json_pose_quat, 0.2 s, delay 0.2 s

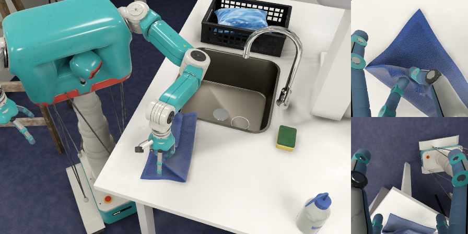R 369 -261 1163, -1 0 -100, -59 81 0, 126, tips 0 -73 123, 72 0 123, 0 72 123, -72 0 123. L 527 145 985, 0 -1 -100, -54 -84 1, 2, tips 0 6 124, 76 0 122, 0 -9 123, -76 0 122. Camera 1139 -107 1923, -60 29 -75, 45 90 0
{"right": {"position": [0.369, -0.261, 1.163], "rotation": [0.004, 0.309, -0.951, -0.001], "gripper": 0.126, "thumb": [0.000, -0.073, 0.123], "index": [0.072, 0.000, 0.123], "middle": [0.000, 0.072, 0.123], "ring": [-0.072, 0.000, 0.123]}, "left": {"position": [0.527, 0.145, 0.985], "rotation": [0.003, 0.960, -0.280, 0.001], "gripper": 0.002, "thumb": [0.000, 0.006, 0.124], "index": [0.076, 0.000, 0.122], "middle": [0.000, -0.009, 0.123], "ring": [-0.076, 0.000, 0.122]}}

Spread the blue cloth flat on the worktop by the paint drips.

{"left": {"position": [0.528, 0.130, 0.965], "rotation": [0.003, 0.960, -0.280, 0.000], "gripper": 0.000, "thumb": [0.000, -0.010, 0.113], "middle": [0.000, 0.014, 0.108]}}
